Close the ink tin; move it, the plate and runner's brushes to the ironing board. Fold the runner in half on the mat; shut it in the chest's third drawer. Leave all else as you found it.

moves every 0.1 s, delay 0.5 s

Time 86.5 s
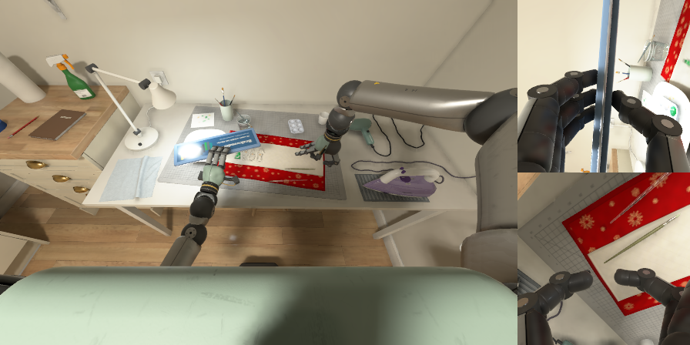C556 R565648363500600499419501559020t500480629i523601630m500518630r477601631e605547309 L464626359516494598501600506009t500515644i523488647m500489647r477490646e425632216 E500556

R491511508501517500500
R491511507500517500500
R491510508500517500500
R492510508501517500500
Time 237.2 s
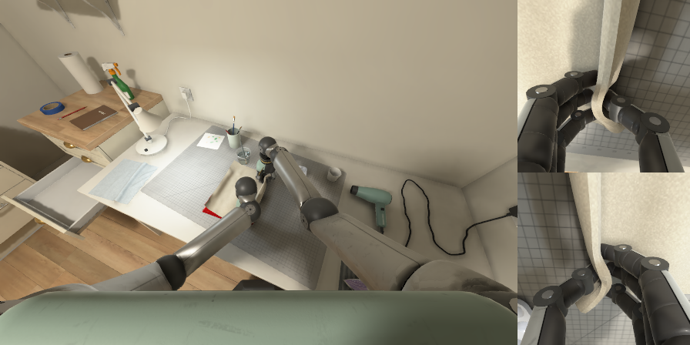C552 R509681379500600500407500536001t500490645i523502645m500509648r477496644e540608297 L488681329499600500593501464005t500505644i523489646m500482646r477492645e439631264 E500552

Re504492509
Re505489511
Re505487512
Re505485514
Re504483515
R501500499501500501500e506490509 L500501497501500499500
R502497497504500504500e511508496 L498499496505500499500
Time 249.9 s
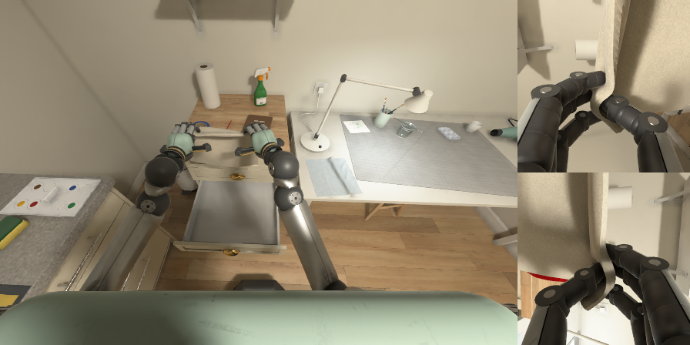C552 R493598371463526589490403524001t500494644i523503646m500512649r477493642e547634253 L440598370499526597501597474004t500502643i523494644m500480647r477497643e402626245 E500552

hold
R502499499 L502499499500500500500
E503502
E516508
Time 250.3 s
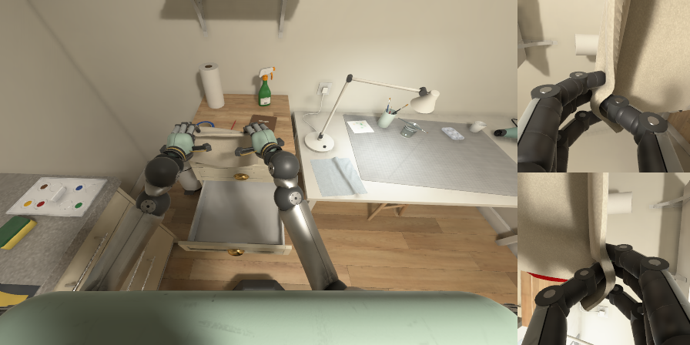C552 R493598371463526589490403524001t500493644i523503646m500512649r477493642e547634253 L440598370499526597501597474004t500502643i523494644m500480647r477497643e402626245 E500552

E531515
E535517
hold
hold
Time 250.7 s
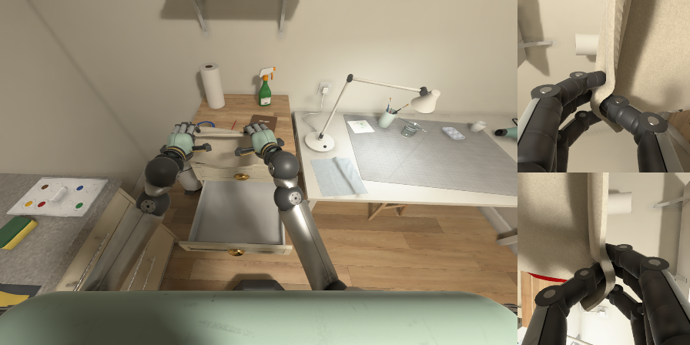C552 R493599371463526589490403524001t500493644i523503646m500512649r477493642e546634253 L440598370499526597501597474004t500502643i523494644m500480647r477497643e401626245 E500552

hold
hold
hold
hold
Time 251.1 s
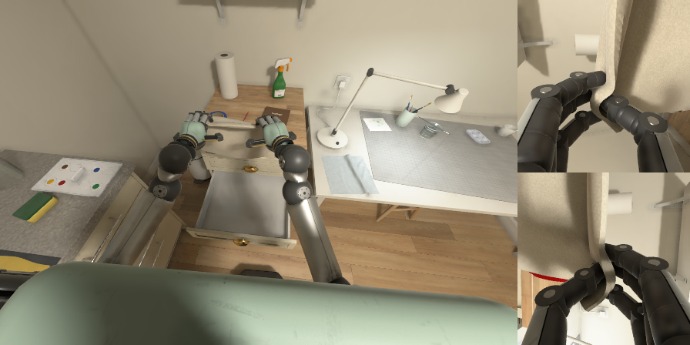C555 R507598372472526592492403525001t500493644i523502646m500512649r477493642e548633249 L453598376509526596498596474004t500502643i523494644m500480647r477497643e403625255 E506555

hold
hold
hold
hold
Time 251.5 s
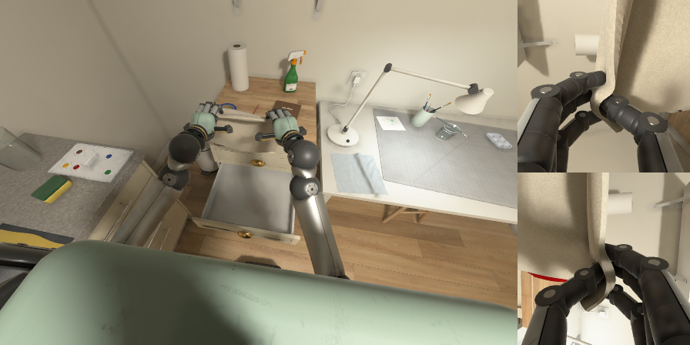C556 R513597372475526593493403525001t500493644i523502646m500512649r477493642e549633247 L460597378513526596497596474004t500502643i523494644m500480647r477497643e404625259 E508556

hold
R501499498 L500500499
R501503498e500505501 L500503499e500505501
R502508499e500510502 L500507499e500510502
R502511499e500514502 L500511499e500514502
R501514499e499517501 L500515499e500517501
R501518498e500519500 L500519499e500519500
R502522498e501521498 L500523499e500521499
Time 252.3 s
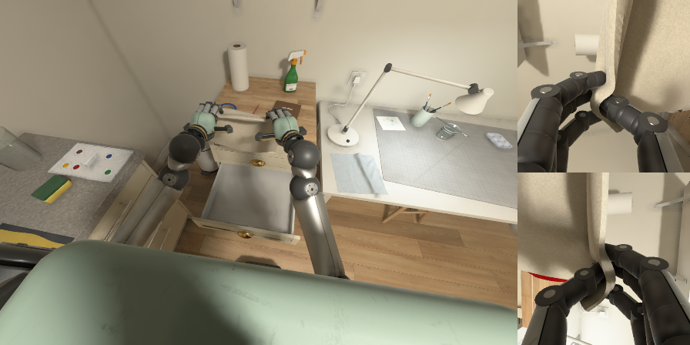C556 R513597372475526593493403525001t500493644i523502646m500512649r477493642e549633247 L460597378513526596497597474004t500502643i523494644m500480647r477497643e404625259 E508556

R502524498e501522498 L500525499e500522498
R502520499e500521500 L500521499e500521500
R501520499e500520501 L500520499e500521501
R501519499e500521501 L500520499e500521501
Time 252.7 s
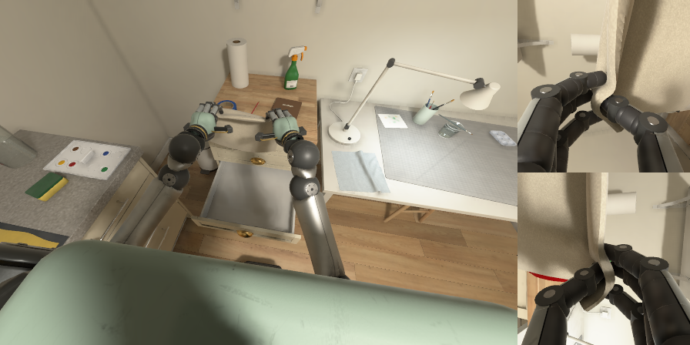C556 R513597372475526593493403525001t500493644i523502646m500512649r477493642e549633247 L460597378513526596497596474004t500502643i523494644m500480647r477497643e404625259 E508556

R502518498e500520501 L500519499e500521501
R502519498e500521501 L500520499e500521501
R502518499e500521502 L500519499e500521502
R501518499e499521502 L500519499e500521501
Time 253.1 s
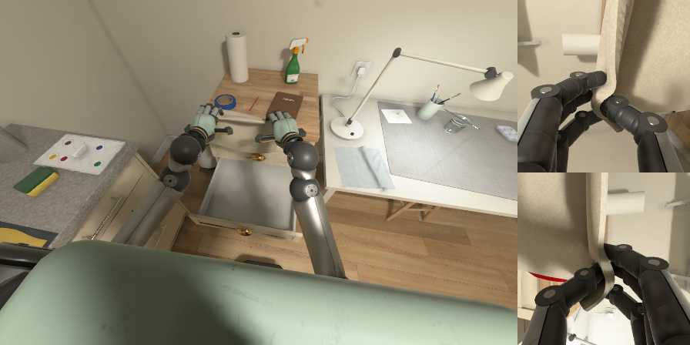C556 R513599372475526593493403525001t500493644i523502646m500512649r477493642e549633246 L460599378513526596497597474004t500502643i523494644m500480647r477497643e404625259 E508556

R501519499e499520501 L500520499e501521501
R501519498e500520501 L500519499e501521501
R502519498e500521501 L500520499e500521501
R502517499e500520502 L500519499e500520501
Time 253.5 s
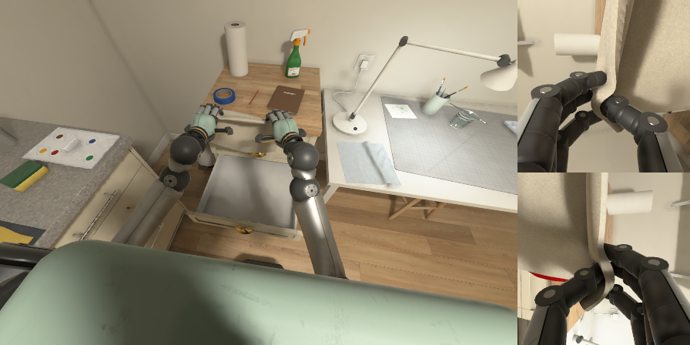C556 R513599372475526593493403525001t500493644i523502646m500512649r477493642e549633246 L460599378513526596497597474004t500502643i523494644m500480647r477497643e404625259 E508556

R502518499e500520502 L500519499e500521501
R501518499e500520501 L500519500e500520501
R501518499e500520501 L500519500e500520501
R501518499e500520501 L500519499e500520501
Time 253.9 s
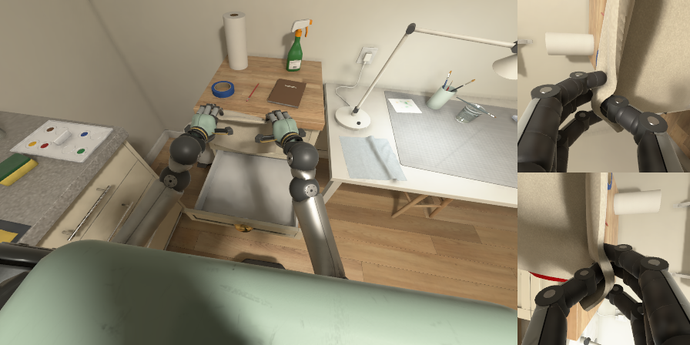C556 R512599372475526593493403525001t500493644i523502646m500512649r477493642e549633246 L460599378513526596497596474004t500502643i523494644m500480647r477497643e404625259 E508556

R502519498e500521501 L500519499e500521501
R502519498e500521501 L500519499e500521501
R501518499e500520501 L500519499e500521501
R501518499e499520502 L500519499e500521501
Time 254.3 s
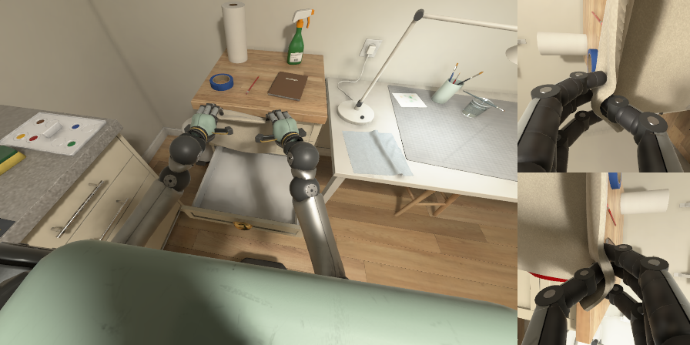C556 R513599372475526593493403525001t500493644i523502646m500512649r477493642e549633246 L460599378513526596497597474004t500502643i523494644m500480647r477497643e404625259 E508556

R501517499e499520501 L500518499e500520501
R502518499e500520501 L500519499e500520501
R502518499e500520501 L500519500e500520501
R501519499e500521501 L500520500e500521501
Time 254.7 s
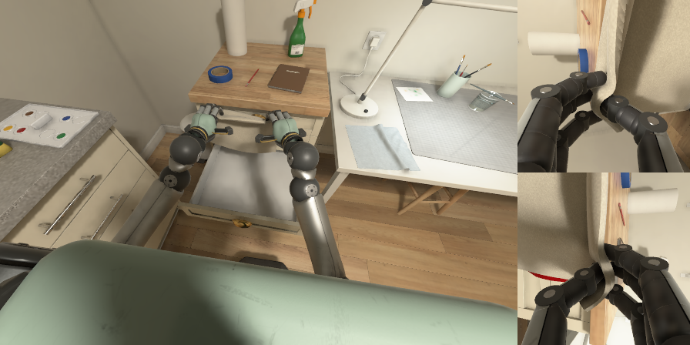C556 R513599372475526593493403525001t500493644i523502646m500512649r477493642e549633246 L460599378513526596497597474004t500502643i523494644m500480647r477497643e404625259 E508556

R501518499e500520501 L500519499e500521501
R501516499e500520502 L500516499e500520502
R502512498e499519504 L500513499e500519504
R501508498e499515504 L500509499e500515503
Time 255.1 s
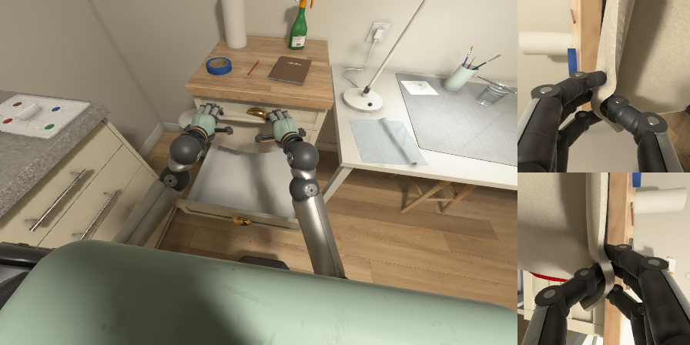C556 R513599372475526593493403525001t500493644i523502646m500512649r477493642e549633246 L460599378513526596497597474004t500502643i523494644m500480647r477497643e404625259 E508556

R501504499e500507502 L500504499e500508502
hold
hold
L500499500
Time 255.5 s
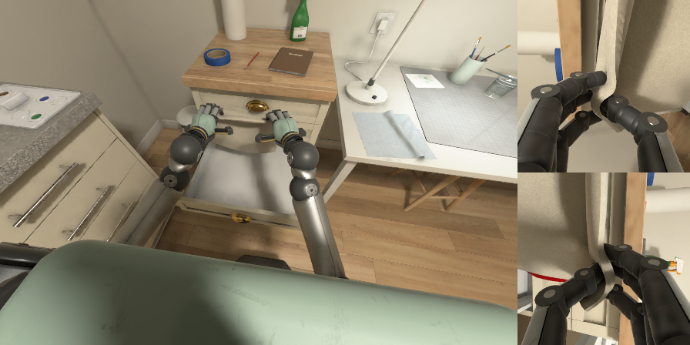C556 R513599372475526593493403525001t500493644i523502646m500512649r477493642e549633246 L460598378513526596497597474004t500502643i523494644m500480647r477497643e404625259 E508556

hold
hold
hold
hold
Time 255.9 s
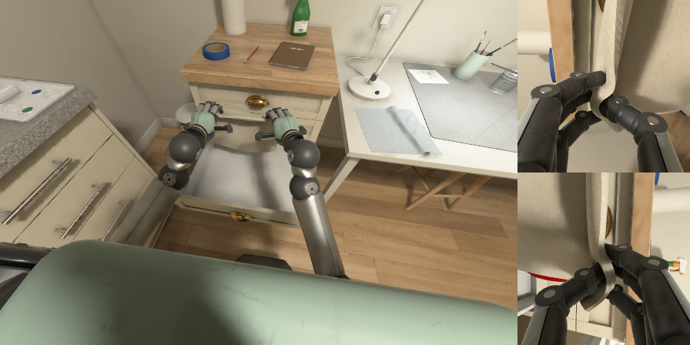C556 R513597372475526593493403525001t500493644i523502646m500512649r477493642e549633247 L460597378513526596497596474004t500502643i523494644m500480647r477497643e404625260 E508556

R505506506498500500500 L503506507499501501500
R509514514497499499500 L506514516497503501500
R513524522495499498500 L510524526494505501500
R516532525493499499500 L512532530493507502500
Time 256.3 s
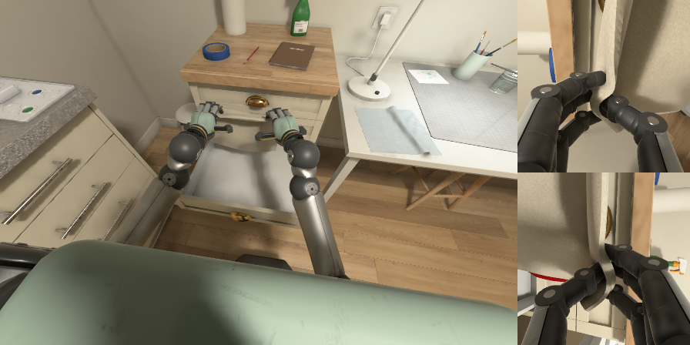C556 R513597372475526593493403525001t500493644i523502646m500512649r477493642e549633247 L460597378513526596497596474004t500502643i523494644m500480647r477497643e404625260 E508556

R514536517490499500500 L510537521491506502500
R510539505488501501500 L506540508489504502500
R505535492488502502500 L501536493489502502500
R501534483488503502500 L497534484489500502500
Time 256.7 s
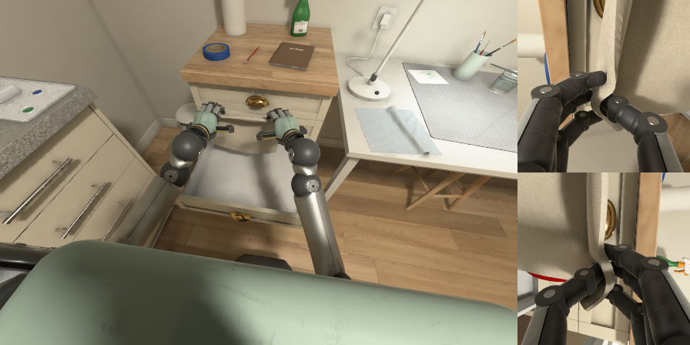C556 R514600375475528593492404527001t500493644i523502646m500512649r477493642e549632249 L461600382514528595496596472004t500502643i523494644m500480647r477497643e405625262 E508556

R498533479488503502500 L495532480489499502500
R498532479488504503500 L495532479489499502500
R498533478488504503500 L495533478489499502500
R498532478488503502500 L495533478489499502500
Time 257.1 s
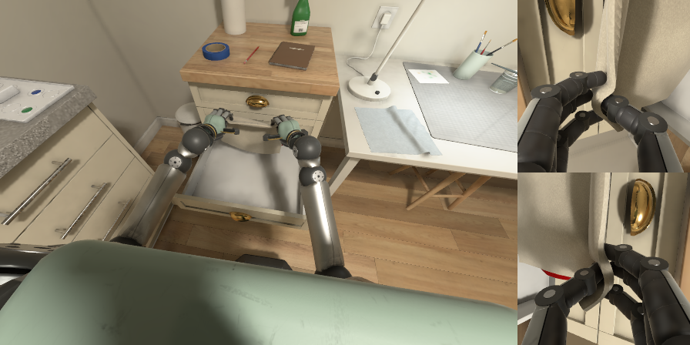C556 R519616382475541588491409540001t500493644i523502646m500512649r477493642e548631251 L465616390521541589491591460004t500502643i523494644m500480647r477497643e409625267 E508556

R498530478488503502500 L496531478489499502500
R499528479488504502500 L496529479489499502500
R498527479488504502500 L496527480489499502500
R498525480488504502500 L496525481489499502500
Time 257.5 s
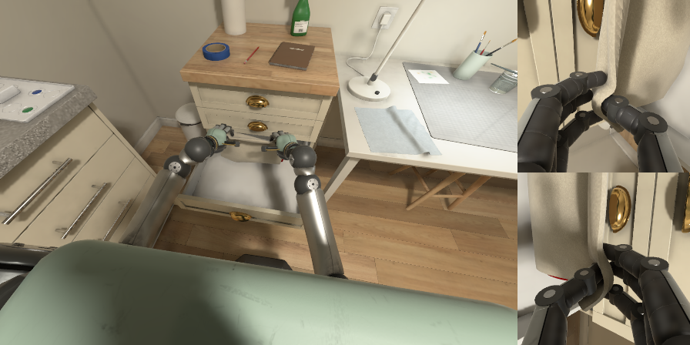C556 R518631374478555580497417556001t500493644i523502646m500512648r477493642e548633246 L465631383520555581489584446003t500502643i523494644m500480647r477497643e410627262 E508556

R498523481489503502500 L496523481489499502500
R498522480489503501500 L495523480489499502500
R498522480488504501500 L496523480489499503500
R498523480488504501500 L496523480489499503500
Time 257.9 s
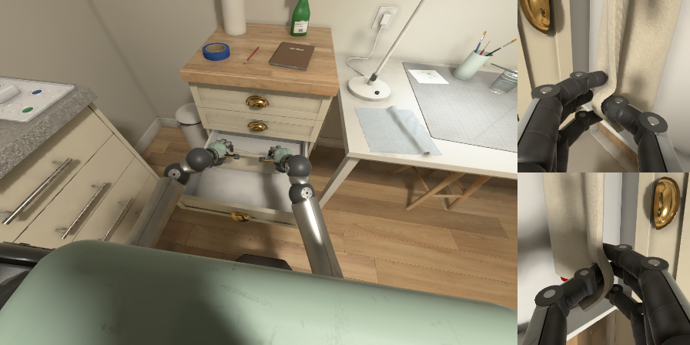C556 R517645365480568571502428569001t500493644i523502646m500512648r477493642e549634242 L463645373518567572488574434003t500502643i523494644m500481647r477497643e413629256 E508556

R498523480488503501500 L496523480489499502500
R497522480488503501500 L496523480489499502500m500514496
R497523480488503502500 L496523480489499502500
R498523481489504502500 L496522481490499502500
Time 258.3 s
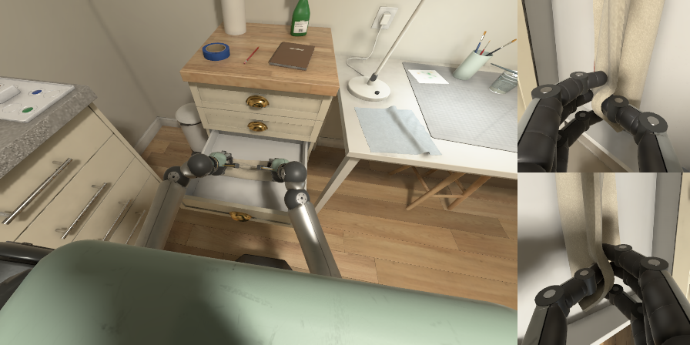C556 R515655357482578560508441580001t500494644i523502646m500512648r477493642e550634239 L462655365516578561487563423003t500502643i523494644m500481647r477497643e421632253 E508556

R498518485491503501500 L497518484492499502500
R499512489493502500500 L498513488494499502500
R500506494496501500500 L498507493496500502500
L499502498498500501500
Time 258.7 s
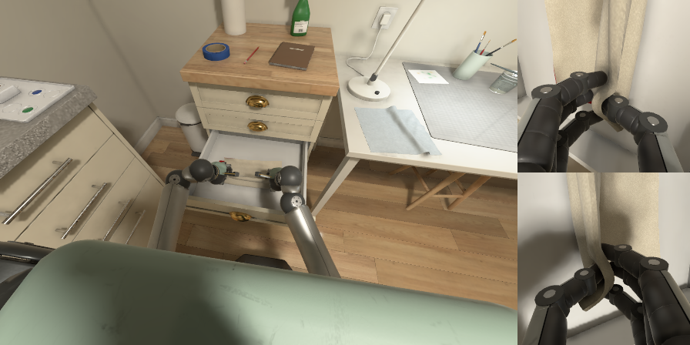C556 R514666348483587546513455589001t500494644i523502645m500512648r477493642e550634239 L460666357513587548487550414003t500502643i523494644m500481647r477497643e431634251 E508556

hold
R501499499
Rt500517490m500482493
Rt500508494i500501499m500490495r500508502 Lt500494495i500498500m500509497r500496501
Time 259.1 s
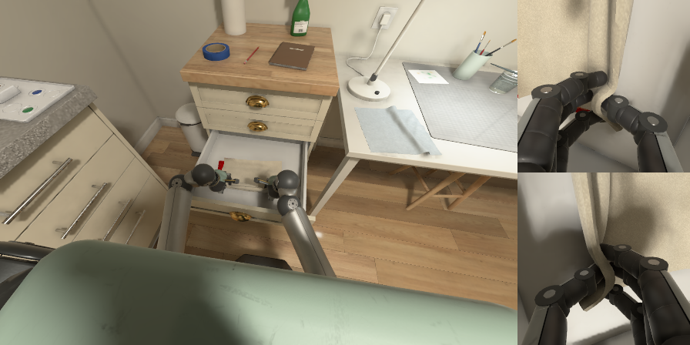C556 R513674341484592535518468593001t500494644i523501645m500512648r477493642e548634237 L459674350511592538487539409003t500502643i523494644m500481647r477497643e438635249 E508556

Rt500491500i500515501m500505498r500523505 Lt500513500i500487502m500499499r500484503
Rt500479501i500525501m500512498r500528504 Lt500520501i500482502m500492500r500483503
Rt500476502m500516499r500523503 Lt500526501i500480502m500490500r500481502
Rt500483501i500515501r500518501 L500499499i500483501r500486501
Ri500506500m500507500 Li500492500m500497500r500492500
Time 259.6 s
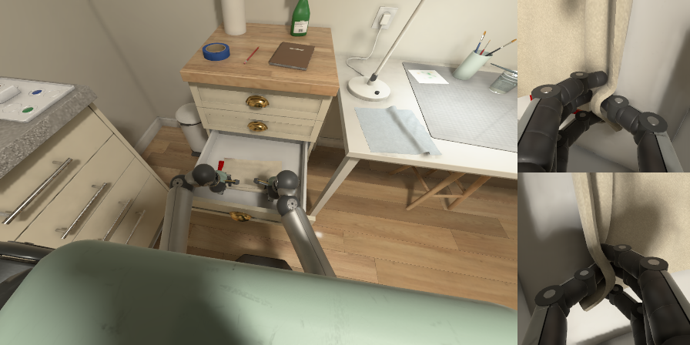C556 R513674341484593534518469593001t500493644i523501645m500512648r477493642e548634237 L459674349510593536486537408003t500502643i523494644m500481647r477497643e440635249 E508556

Rt500497500m500502500 Lt500505500i500498500
Ri500501500r500502500 Li500502500
hold
hold
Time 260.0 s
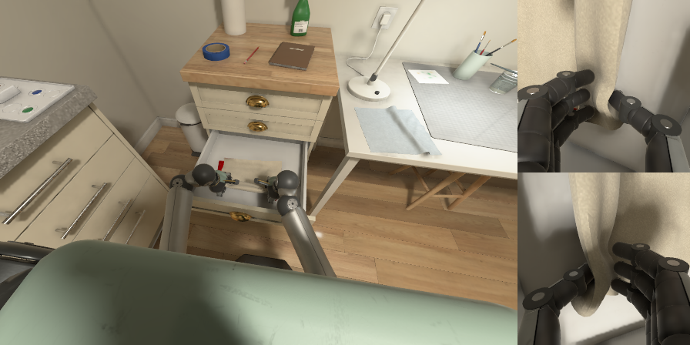C556 R513674341484593534518469593025t500478645i523521646m500521647r477518646e548634237 L459674349510593536486537408025t500518644i523478646m500475646r477480646e440635249 E508556

hold
hold
hold
hold
hold
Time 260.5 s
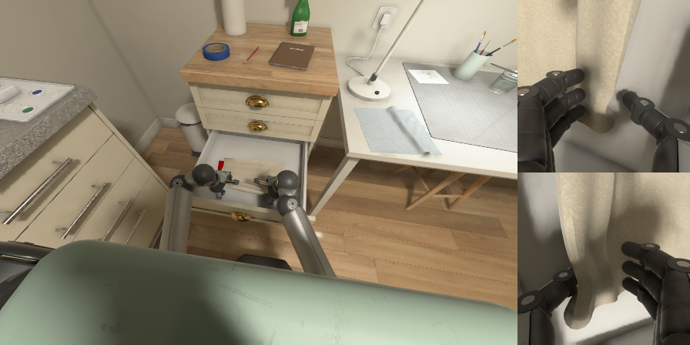C556 R513674341484593534518469593040t500470645i523528646m500528647r477528647e548634237 L459674349510593536486537408040t500530644i523472646m500472646r477473646e440635249 E508556

hold
Le502500497
Le508501492
Le511501489
Le509501489
Le506500489
Le504500490
L500499500e503500491
Le503500492
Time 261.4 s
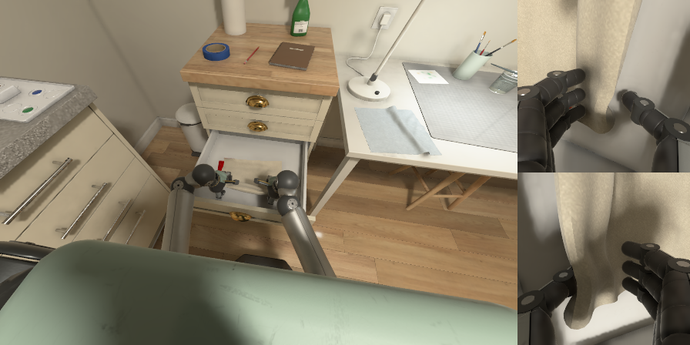C556 R513674341484593534518469593040t500470645i523528646m500528647r477528647e548634237 L459675349510593536486537408040t500530644i523472646m500472646r477473646e442635248 E508556

hold
Le501500495
R500498500 L500498500
R500494499 L501494499
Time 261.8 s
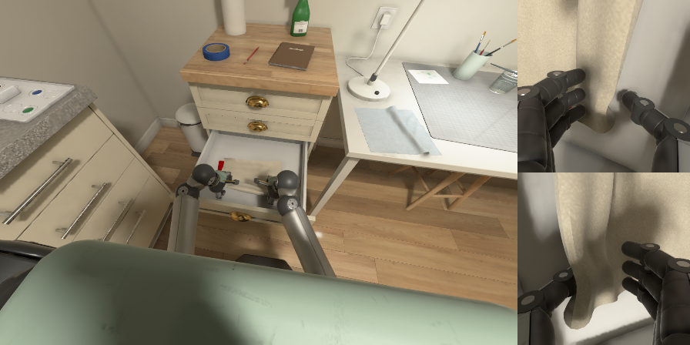C556 R513674341484593534518469593040t500470645i523528646m500528647r477528647e548634237 L459674349510593536486537408040t500530644i523472646m500472646r477473646e446635243 E508556

R500489499 L500489499
R500483500 L500483499
R501480500 L500480500501500500500
R501479500501500501500 L500479500502500501500
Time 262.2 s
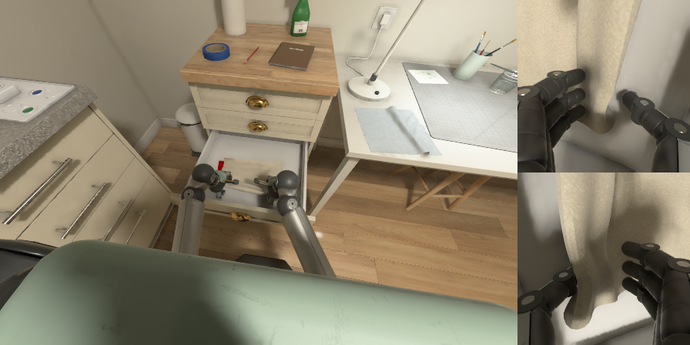C556 R513675341484593534518469593040t500470645i523528646m500528647r477528647e548634237 L459674349511593536486537408040t500530644i523472646m500472646r477473646e448635240 E508556

R500479499504500501500 L500479499506500501500
R500478500509500502500 L499478499512500501500
R501479500512500502500 L499479499516500502500
R501479500514500502500 L500478499519500502500e427495481
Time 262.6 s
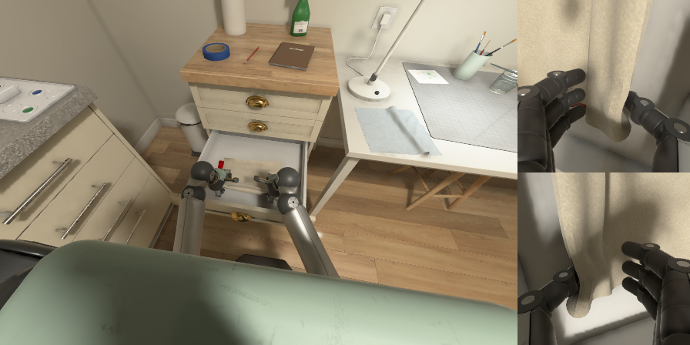C556 R513669341484593534518469593040t500470645i523528646m500528647r477528647e550634239 L459669349510593536486537408040t500530644i523472646m500472646r477473646e450635240 E508556

R501480501514500502500 L502479499519500501500e414487491
R501481500513500503500 L503480498518501501500e411477506
R501481500513500503500 L503481498517501501500e419471520
R503481500513500502500 L500483496518500501500e442473521
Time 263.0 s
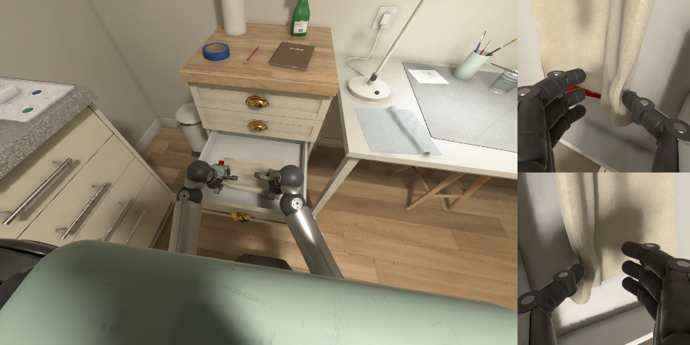C556 R513660341482589542519461590040t500470645i523528646m500528647r477528647e552635238 L459660349509587548486549414040t500530644i523472646m500472646r477473646e447635237 E508556

R505481499513500502500e496499476 L498485493518500502500e471484508
R506481497514500501500e496498474 L497485488518500502500e488492492
R507481495513498499500e504499477 L496485481516499500500e493494479
R511480493511496495500e517499487 L493489467511500498500
